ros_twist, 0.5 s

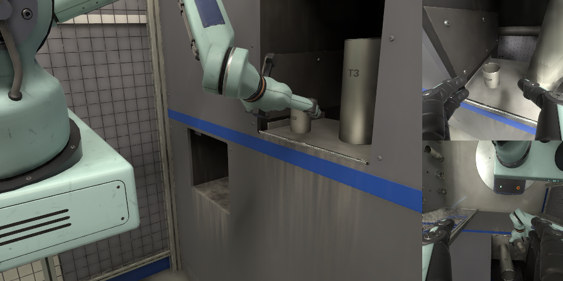R 360 -250 755, 0 0 -100, 0 100 0, 152, tips 0 -92 177, 15 90 178, -15 90 178. L 645 -14 405, 85 32 -41, 35 -94 0, 104, tips 0 64 177, 15 -62 178, -15 -62 178. Camera 92 -584 559, 48 83 -28, 86 -51 -5

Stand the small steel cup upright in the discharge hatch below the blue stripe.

right_twist: {linear: {x: 0.000, y: 0.000, z: 0.000}, angular: {x: 0.00, y: 0.00, z: 0.00}}
right_gripper: {position: 0.152}
right_thumb: {thumb_x: 0.000, thumb_y: 0.000, thumb_z: 0.000}
right_index: {index_x: 0.000, index_y: 0.000, index_z: 0.000}
right_middle: {middle_x: 0.000, middle_y: 0.000, middle_z: 0.000}
left_twist: {linear: {x: 0.063, y: 0.029, z: -0.026}, angular: {x: 0.00, y: 0.00, z: 0.06}}
left_gripper: {position: 0.082}
left_thumb: {thumb_x: 0.000, thumb_y: -0.024, thumb_z: 0.000}
left_index: {index_x: 0.000, index_y: 0.024, index_z: 0.000}
left_middle: {middle_x: 0.000, middle_y: 0.025, middle_z: 0.000}
